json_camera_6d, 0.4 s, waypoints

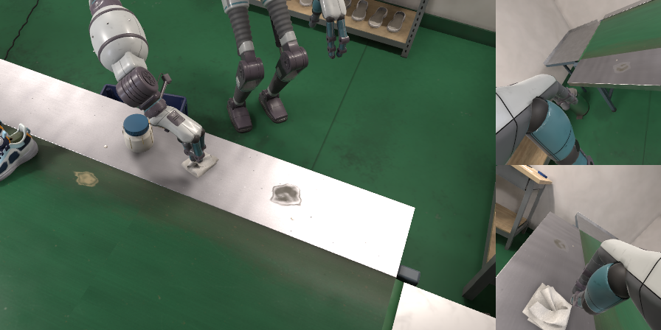R -147 -24 1417, 17 71 69, 80 31 -52, 0, tips 21 50 153, 25 66 155, 9 54 90. L 222 -375 1474, -4 60 80, -37 -75 55, 119, tips 22 14 152, 30 -130 154, 6 -130 154. Camera 1997, 4 -60 -80
{"right": {"position": [-0.147, -0.024, 1.417], "rotation": [0.582, -0.632, 0.511, 0.796, 0.314, -0.518], "gripper": 0.000, "thumb": [0.021, 0.050, 0.153], "index": [0.025, 0.066, 0.155], "middle": [0.009, 0.054, 0.090]}, "left": {"position": [0.222, -0.375, 1.474], "rotation": [-0.928, 0.275, -0.250, -0.370, -0.752, 0.546], "gripper": 0.119, "thumb": [0.022, 0.014, 0.152], "index": [0.030, -0.130, 0.154], "middle": [0.006, -0.130, 0.154]}}

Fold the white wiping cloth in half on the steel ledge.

{"right": {"position": [-0.150, -0.027, 1.419], "rotation": [0.523, -0.665, 0.533, 0.843, 0.314, -0.436], "gripper": 0.002, "thumb": [0.022, 0.040, 0.154], "index": [0.024, 0.075, 0.155], "middle": [0.009, 0.054, 0.091]}, "left": {"position": [0.222, -0.375, 1.474], "rotation": [-0.928, 0.274, -0.250, -0.369, -0.752, 0.546], "gripper": 0.119, "thumb": [0.022, 0.014, 0.152], "index": [0.030, -0.130, 0.154], "middle": [0.006, -0.130, 0.154]}}
